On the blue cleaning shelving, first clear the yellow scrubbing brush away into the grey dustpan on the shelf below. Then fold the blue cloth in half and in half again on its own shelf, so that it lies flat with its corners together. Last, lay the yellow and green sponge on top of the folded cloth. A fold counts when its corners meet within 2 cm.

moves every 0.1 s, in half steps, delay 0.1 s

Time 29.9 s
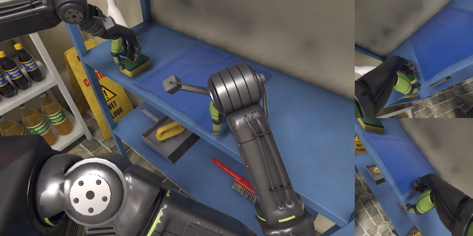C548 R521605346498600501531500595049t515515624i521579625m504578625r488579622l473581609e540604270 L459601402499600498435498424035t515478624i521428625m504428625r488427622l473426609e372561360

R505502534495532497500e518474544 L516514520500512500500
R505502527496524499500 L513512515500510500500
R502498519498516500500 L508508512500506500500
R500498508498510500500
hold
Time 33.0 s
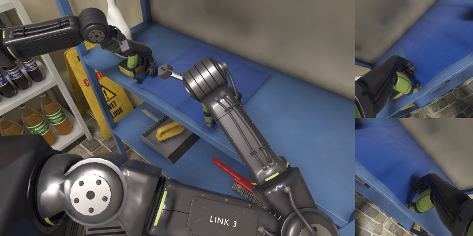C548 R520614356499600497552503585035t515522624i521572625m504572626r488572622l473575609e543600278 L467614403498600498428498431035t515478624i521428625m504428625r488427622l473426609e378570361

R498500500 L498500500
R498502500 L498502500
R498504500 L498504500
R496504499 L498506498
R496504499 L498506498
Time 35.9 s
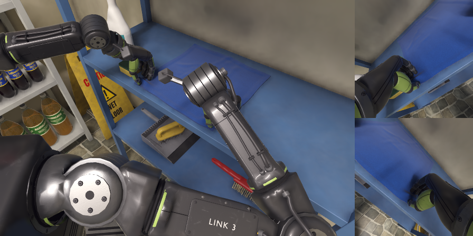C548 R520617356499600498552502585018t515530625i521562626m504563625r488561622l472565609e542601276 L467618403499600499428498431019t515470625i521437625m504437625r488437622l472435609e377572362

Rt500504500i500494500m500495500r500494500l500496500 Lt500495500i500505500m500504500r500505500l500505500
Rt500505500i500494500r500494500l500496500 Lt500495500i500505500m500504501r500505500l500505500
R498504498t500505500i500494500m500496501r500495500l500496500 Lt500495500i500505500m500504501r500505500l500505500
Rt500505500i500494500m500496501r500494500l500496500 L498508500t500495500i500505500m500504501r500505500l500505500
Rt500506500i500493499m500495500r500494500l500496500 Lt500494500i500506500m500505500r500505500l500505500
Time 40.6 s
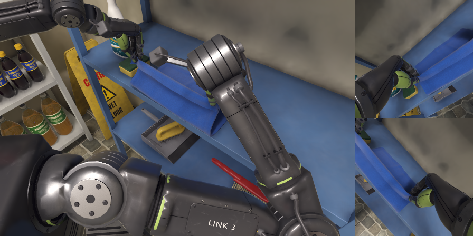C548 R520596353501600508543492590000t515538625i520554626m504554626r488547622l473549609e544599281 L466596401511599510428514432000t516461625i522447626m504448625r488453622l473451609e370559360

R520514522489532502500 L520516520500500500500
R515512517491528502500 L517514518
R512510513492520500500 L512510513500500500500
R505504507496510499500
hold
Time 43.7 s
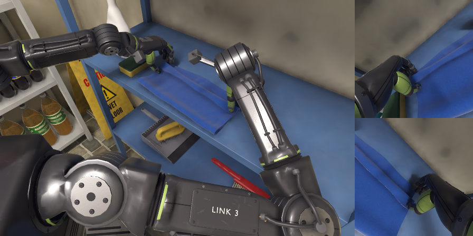C548 R537615369500600500556500583039t515518624i521572625m504572625r488572621l473574609e544599282 L483614416523595521430532436036t515479624i521428625m504428625r488428621l473426609e384575360

Rt500502500
Rt500503500
hold
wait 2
R513498517 L498484500
R530498535 L498468500
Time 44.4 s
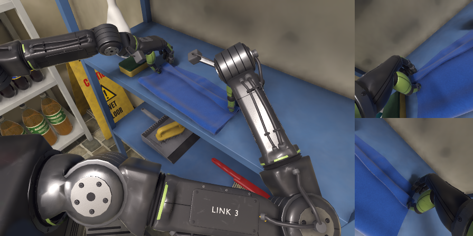C548 R538615370500600500556500583036t515521624i521572625m504572625r488572621l473574609e544598283 L483613416523595521430532437036t515478625i521429625m504428625r487428622l473426609e384575360

R536498542 L498462500
R534498542500498500500 L498464498
R530494545500496500500 L493462494
R523488546502494500500 L482460486
R503474546502486500500 L462464474498500502500
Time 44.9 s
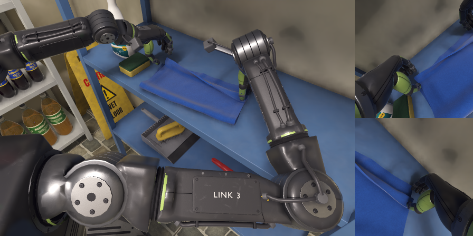C548 R547614383500600500553501585036t515521624i521572625m504572625r488572621l473574609e546592291 L482603414523595521430532437036t515478625i521429625m504428625r487428622l473426609e382570360

R481460543500476500500 L442470462497500504500
R461452541500468498500 L430474453495500505500
R451452539502464498500 L424476450495500505500e426464503
R448464534502464500500 L429482455495500503500
R447478532500464502500 L438486465495500503500
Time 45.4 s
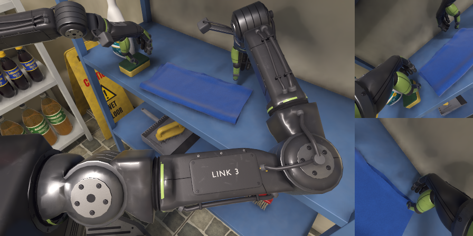C548 R538603394500600500526500596036t515521624i521572625m504572625r488572621l473574609e546582301 L464597403520596518429527435036t515478625i521429625m504428625r487428622l473426609e362562362

R445490530500464500500 L444488474
R443496527500464500500 L445490479497502504500
R442498525500464500500 L445492481
R442498525500464500500 L447492481
R444500525500464502500 L447490481498502502500
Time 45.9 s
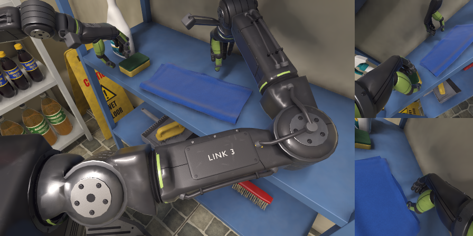C548 R524602402501600499495501600036t515521624i521572625m504572625r488572621l473574609e544576307 L451595398519597517428525435036t515478625i521429625m504428625r487428622l473426609e350560361

R444498525500464502500 L449490481e453490489
R442500525500464500500 L449492481
R442500525500464500500 L447492479500500502500
R442500525500464500500e480468539 L447490479498502502500
R443498527500464500500 L447490481498502502500
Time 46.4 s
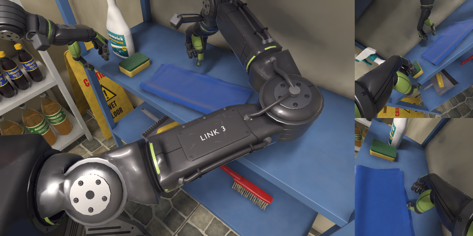C548 R507603410501600498458502591036t515521624i521572625m504572625r488572621l473574609e540567319 L435593392518597515427523436036t515478625i521429625m504428625r487428622l473426609e333559357

R443496527500464502500 L447492481
R442498525500466502500e470470547 L449490481500502502500
R446498524500466500500e469470543 L451490482
R451496521500468500500e467474542 L455492483498500502500
R460500516500476500500 L462494486498500502500
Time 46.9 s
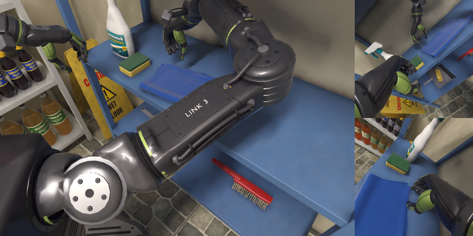C548 R492603418502600498431503572036t515521624i521572625m504572625r488572621l473574609e531559331 L422591388517598514426522436036t515478625i521429625m504428625r487428622l473426609e321559352

R471498513500484500500 L473494491
R485498505500490500500 L487494493
hold
L498498498
hold
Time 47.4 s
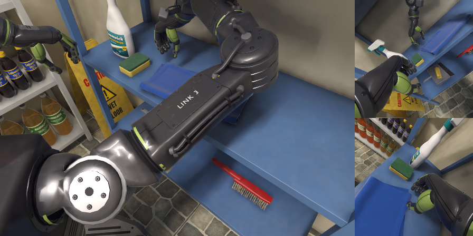C548 R488603420502600498425503566036t515521624i521572625m504572625r488572621l473574609e529558335 L418590387516598514426521436036t515478625i521429625m504428625r487428622l473426609e318560350

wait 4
R499496496
hold
hold
R498498500
Rt500499501i500502501
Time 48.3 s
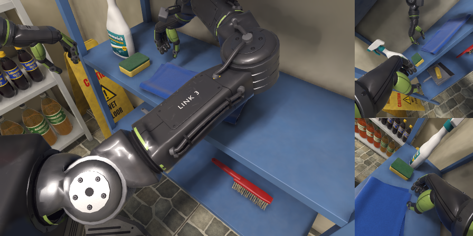C548 R488603419502600498425503566036t515521624i521572625m504572625r488572621l473574609e529558335 L418590387516598514426521436036t515478625i521429625m504428625r487428622l473426609e318560350

Rt500492502i499510502m500492496r500495498l500499500
Rt500480502i497520502m501476477r501481487l503486496
Rt500475500i495528498m502474462r502470467l506468480
Rt500475497i495523496m502483461r502473453l506467462
Ri497514496m502494472r501487462l502481458
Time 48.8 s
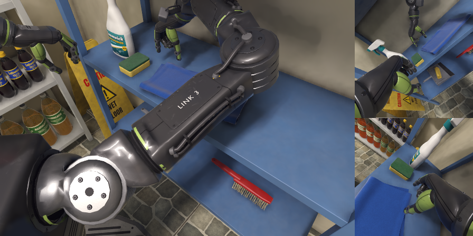C548 R488603419502600498425503566061t515496625i516600626m506545589r489542589l478543590e529558335 L418590387516598514426521436036t515478625i521429625m504428625r487428622l473426609e318560350

Rt500491498m500498489r501497480l501495471
Rm500499494l500500490
Rm500500497r500500498l501500498
Rr500501496l500501498
Rr500500498l501500498
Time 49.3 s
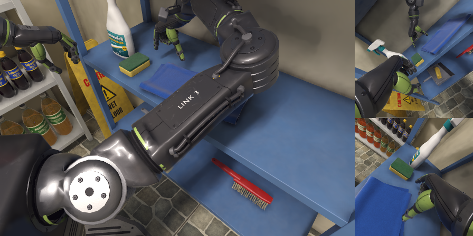C548 R488603419502600498425503566072t515488623i515606624m506544575r490539568l479539562e529558335 L418590387516598514426521436036t515478625i521429625m504428625r487428622l473426609e318560350

Rr500500498l500500498
Rr500500499
Rr500501499
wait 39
R498506498e502510498 L498506498e500502498
R498520498e502526498 L498522498e500516498
R498534498e500536498 L498534498e502534500
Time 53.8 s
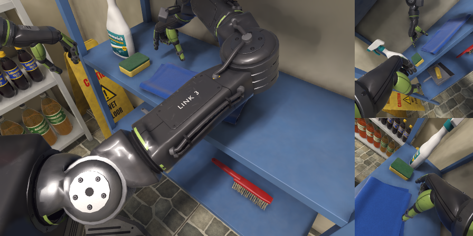C548 R488604419502600498425503566072t515488623i515606624m506544574r490540566l479539560e529561335 L418592387516598514426521436036t515478625i521429625m504428625r487428622l473426609e318561350

R498534498e500540500 L498536498e502540500
R498524498e500532500 L498526500e502530500
R498510498 L498510500e502514500
L498500498
hold
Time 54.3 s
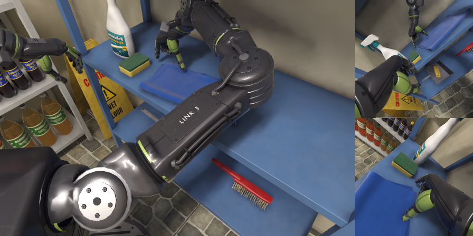C548 R488611419502600498425503566072t515488623i515606624m506544574r490540566l479539560e529567335 L418599387516598514426521436036t515478625i521429625m504428625r487428622l473426609e318567350

hold
hold
R495498497502514500500t500507502i500492502
R491500496502528500500t500515502i500482502
R489500496500534500500t500515501
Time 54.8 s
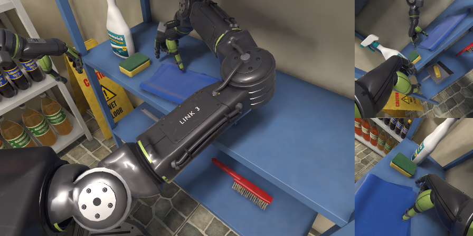C548 R487612419502600498432502574063t515493624i515597626m506544574r490540566l479539560e530567333 L418599387516598514426521436036t515478625i521429625m504428625r487428622l473426609e318567350

R487498495500536500500t500510500i500488500
R487498495500534500500i500497500
R487498495500534498500i500496500
R487500495500536498500t500501498i500498500
R489500496500536500500t500498500i500498500
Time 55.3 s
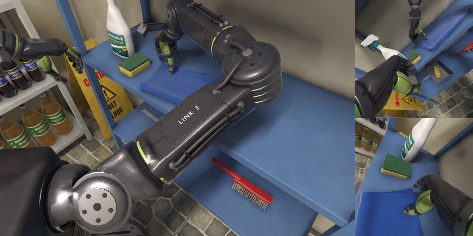C548 R484612418501600497461503592046t515504625i515585626m506544574r490540566l479539560e529561330 L418599387516598514426521436036t515478625i521429625m504428625r487428622l473426609e318567350

R489498496502534500500t500510500i500487499m500500498r500500498l500501498
R489498494500534498500t500504500i500499500m500500499r499500500l501500500
R487498493500536500500t500502500i500502500m500500501r500500501
R487500495500536500500t500500499m500500501r500500501l500500501
R489500496500536498500
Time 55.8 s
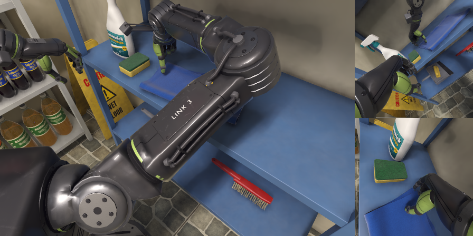C548 R481613417500600498493502600041t515508625i515583626m506544574r490540566l479539560e525554330 L418599387516598514426521436036t515478625i521429625m504428625r487428622l473426609e318567350

R489498496500536498500t500501500
R489498496500534500500
R489500496500534500500
R489498496500532498500
R491498494500526498500e481490513
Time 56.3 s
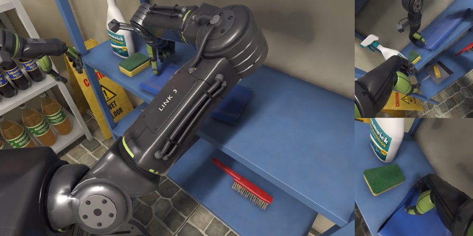C548 R479613417500600498525502597040t515509625i515584626m506544574r490540566l478539560e518547333 L418599387516598514426521436036t515478625i521429625m504428625r487428622l473426609e318567350

R495498497500516500500e494500507
R496498497
hold
hold
R499508496500496500500
R499516494500492500500
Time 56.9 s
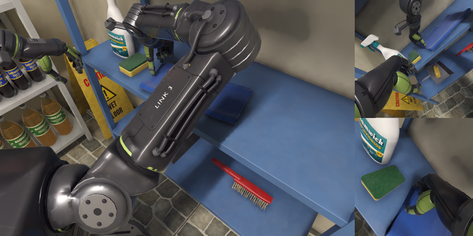C548 R478613416499600498532502595040t515509625i515584626m506544574r490540566l478539560e517547334 L418599387516598514426521436036t515478625i521429625m504428625r487428622l473426609e318567350

R501512496
hold
R498498498
Rt500502500i500497500
Rt500507500i500493500m500500497r500500497l501500497
R498500498
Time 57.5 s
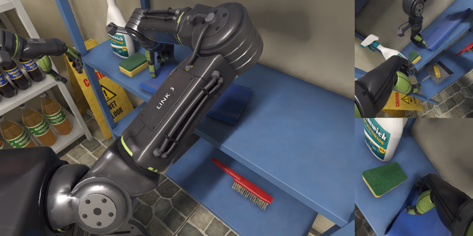C548 R478616416499600498529503596039t515510625i515583626m506544574r490540566l478539560e518548334 L418599387516598514426521436036t515478625i521429625m504428625r487428622l473426609e318567350

Rm500500497r500500497
R498502498t500504499i500496499m500500497r500500497l500500498
Rm500500497r500501498
R498502500i500498500m500500498
Rt500502500m500500501r500501500
